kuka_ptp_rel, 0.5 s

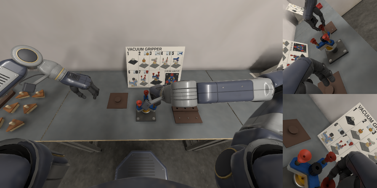R joints 40 100 -86 131 62 -77 74, 377 -68 172, 4 -4 -100, 93 38 2, 8, tips 15 31 124, 16 63 125, 7 45 63, -10 43 56, -22 42 51. L joints 77 90 -78 99 125 -84 -61, 390 263 202, 0 0 -100, -9 100 0, 35, tips 16 -22 125, 24 -72 126, 7 -72 125, -10 -40 66, -21 -39 60. Torso joints 549. Base. Head 0 52. Camera 108 1 583, 61 0 -79, 0 -100 0

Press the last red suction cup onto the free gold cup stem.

R: PTP_REL {A1 -0.02, A2 -0.94, A3 -1.59, A4 0.25, A5 -1.86, A6 0.40, A7 0.47}
R: GRIP(0.0)
L: GRIP(35.3)
